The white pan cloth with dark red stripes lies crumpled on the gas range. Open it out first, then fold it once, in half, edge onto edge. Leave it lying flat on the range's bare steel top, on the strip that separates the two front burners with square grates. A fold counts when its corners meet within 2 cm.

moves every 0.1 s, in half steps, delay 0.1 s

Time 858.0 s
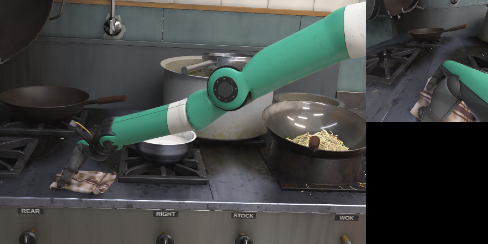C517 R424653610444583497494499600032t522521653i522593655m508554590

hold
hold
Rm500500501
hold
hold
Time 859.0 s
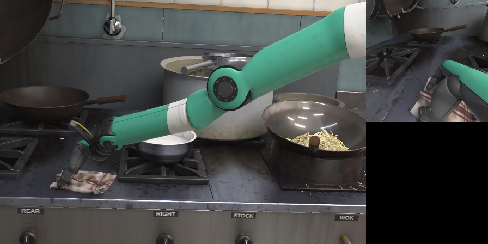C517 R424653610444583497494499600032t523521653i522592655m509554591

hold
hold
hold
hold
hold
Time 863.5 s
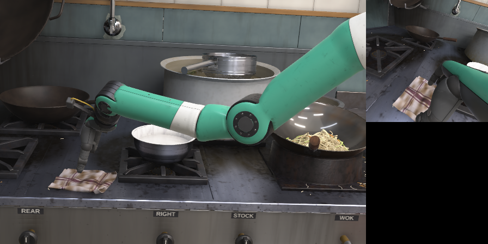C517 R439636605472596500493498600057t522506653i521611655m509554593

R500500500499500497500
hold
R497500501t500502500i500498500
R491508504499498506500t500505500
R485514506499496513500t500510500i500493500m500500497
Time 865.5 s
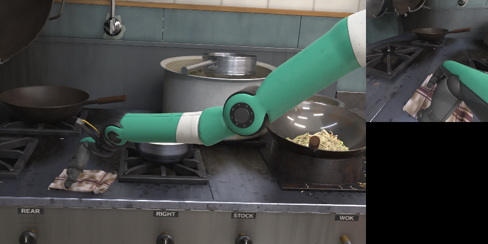C517 R429651609449586494485498599044t521514653i522601655m508554593

R501512503t500497500i500503500
R500508504t500497500i500504500
R500506504t500497500
R502506504501502498500t499495500i500504500
R502506504501504498500i500503500
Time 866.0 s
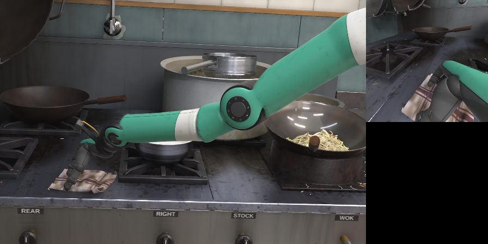C517 R428653610449586493485499599051t523509653i522606655m508554593

R501506503t498494500i500504500
R501506503t498495500i500503500
R502506504502502501500t497492499i500505500
R503506502t497493499
R503506502501504498500t497492499i500505500
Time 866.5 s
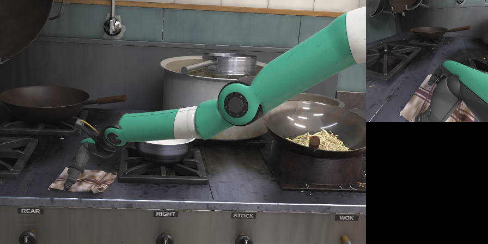C517 R428653612448585494487499599061t523502653i522613655m508554593

R502504504t497493499
R502500501t497495499
R503494499
R501484498t498500500
R503474499t501503501
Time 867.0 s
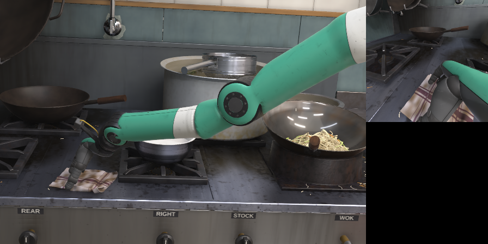C517 R429652612449586495489499599071t520495652i522616655m508554593

R515464497t502504501
R529460493t502504501
R534458492
R530462492
R519476495
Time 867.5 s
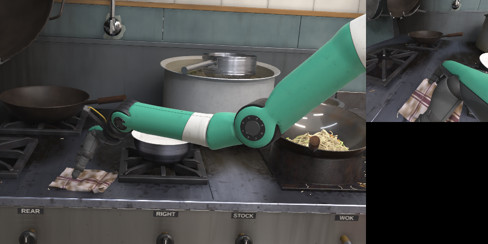C517 R435642610449586495489499599066t521499653i522616655m508554593

hold
hold
hold
hold
R500500500500498500500
R498500499500490496500
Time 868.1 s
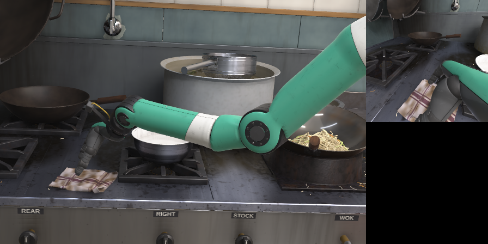C517 R437640610449586495489499599066t521499653i522616655m508554593

R498500499500482491500t500506501i500494501m500500498
R498500496501480489500t500501500i500499500m500500501
R498502495501478489500t500503500i500497500m500500501
R498500496501478489500i500499499m500500501
R498500496503478490500t500505499i500495499
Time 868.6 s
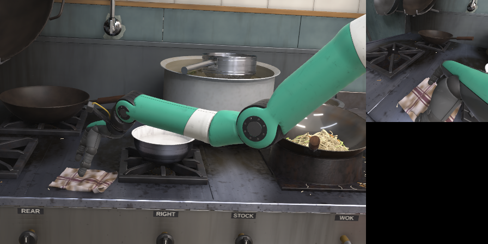C517 R436641609458590488471500596061t521502654i522613655m508554593

R498500495503478490500t500503500
R500502496503480490500t500505500i500495500
R498500496503480490500t500505500i500494500
R498500496503478490500t500506500i500494500
R498500495503478490500i500495500
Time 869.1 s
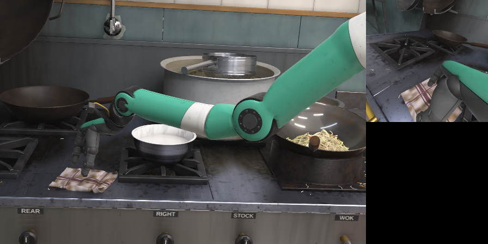C517 R436641607470594484452500588050t521509653i522605654m508554593

R498500495505480491500t500504500i500494500
R497500494505480491500t500504500
R498502495505478491500t500504500i500495500
R498500495507478492500t500504500
R498502495507478492500t500504500i500496500
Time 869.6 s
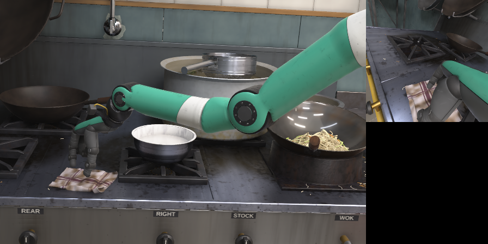C517 R436642606482597484435501576040t521515653i522597654m508554593

R498502495507478492500t500504500i500496500
R498500495507480492500t500504500i500496500
R497500494507480492500t500504500i500496500
R498502492507478492500t500504500i500496500
R499502493508480493500t500504500i500496500
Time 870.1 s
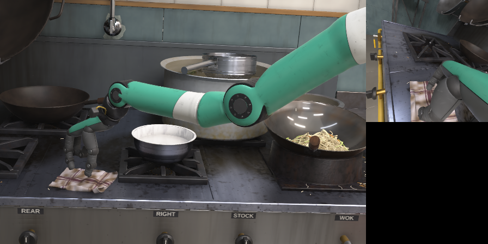C517 R436642604493599488421502561031t521521653i522591654m509554593

R498500495507480495500t500507500i500496500
R499502493507478495500t500505500i500496500
R499502493508478493500t500505500i500496500
R498502492508480493500t500504500i500496500
R499500493507482495500t500505500i501496500
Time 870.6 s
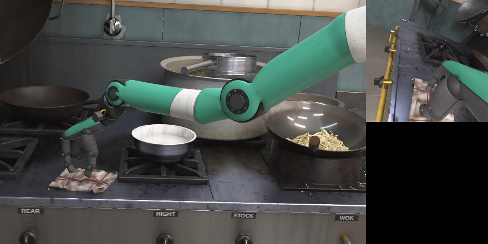C517 R436643603501600496410503543021t521529653i522586655m509554593

R500500496505488498500t500505500i500497500
Rt501507499i501494499m500500499
Rt500502500i500499500m500500499
Rt500505499i501495499
R500502500t499498500i499502501m500500501
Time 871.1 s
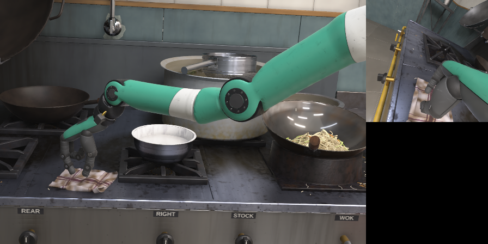C517 R436643602502600499407503537012t522535653i523580654m509554592

R500512500
R500522500
R500526500i500501500
R500526500t500498500i500502500
R503524499
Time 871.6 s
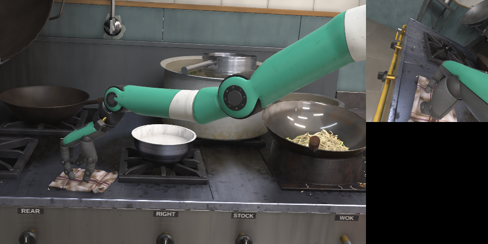C517 R436648602503600499407503537014t521534653i523582655m509554593

R504518498500498500500t500498500i500502500
R504514498t500498500
R503514499t500498500i499502500
R505510498t500497500i499504500
R506504497t500498500i499503500
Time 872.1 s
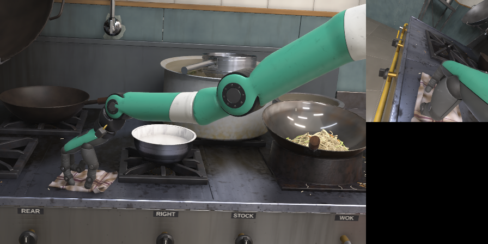C517 R437652602502600499407503536018t521531653i523584655m509554593

R508504498500500500500t500495500i499507499
R508504498t500498500i499504500
R506504497500500500500t501494500i499508500
R506504497t500497500
R506504497500498500500t500494500i499510500
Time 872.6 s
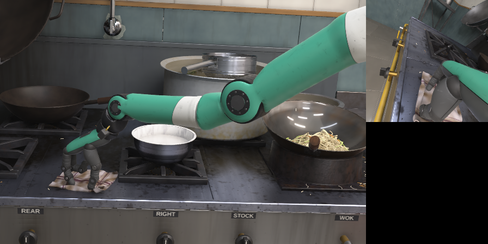C517 R438653601501600500407502536027t521526653i522591654m509554593

R506504497t500497500i499507500
R508504498500500500500t500494500i499509499
R508504498i500506500
R506504497t500492500i500508500
R506502497500498500500t500492500i500505500
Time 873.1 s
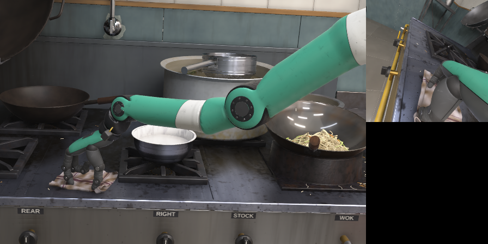C517 R440653601501600500407501535037t521521653i521601654m509554593

R506502497t501490500i501507500
R505504498t501491500
R507504499t500489500i500507500
R508504498500498500500t500491500
R506504497t500490500i500507500
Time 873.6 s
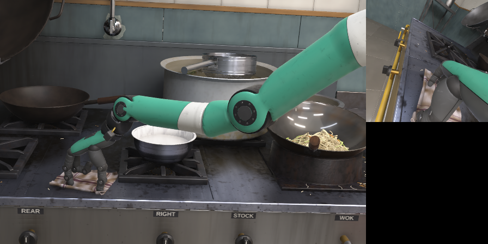C517 R441653600500600500406500534051t522509653i522607654m509554593

R505504498t500491500i500507500
R507504499499500502500t500491500i500507500
R507502499499498502500t500491500
R505500498t500498500i500501500
R503494499t500512501i500489501m500500498
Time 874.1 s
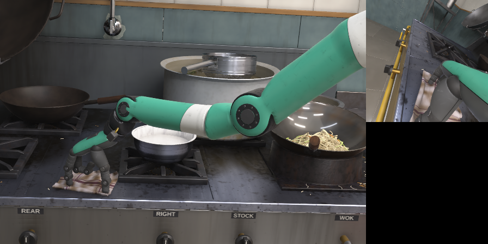C517 R443653600500600500406500533066t521499653i521616654m509554593

R501480503t501523500i501479501m500499496
R495466509t501530499i502472499
R489454519t500495499i500506499m500500502
R485450531
R491468520
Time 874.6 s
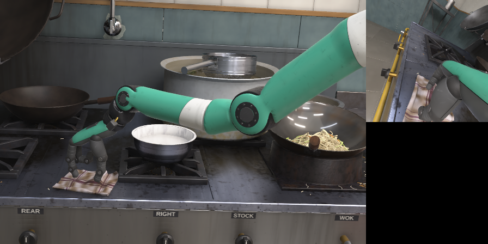C517 R441645603499600500406499533040t522517654i522600655m509554591

hold
R500500500t500498500
hold
R500500500503500499500t500502500i500499500
R504502505508498498500t500506500i500495500m500500499
R508504509514496496500t500503500i500497500m500501500
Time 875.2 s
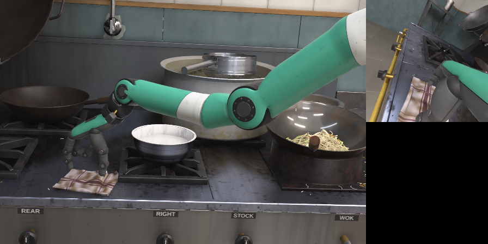C517 R441642605500600501406500533056t521506653i522610654m509554593

R509506512516496495500t500505500i500495500m500500499
R509508512518496496500t500511500i500489500m500500497
R511508513518496496500t500504500i500496500m500499500
R511506513517496494500t500507500i500493500m500500499
R511508513517496494500t500500501i500499500m500500502
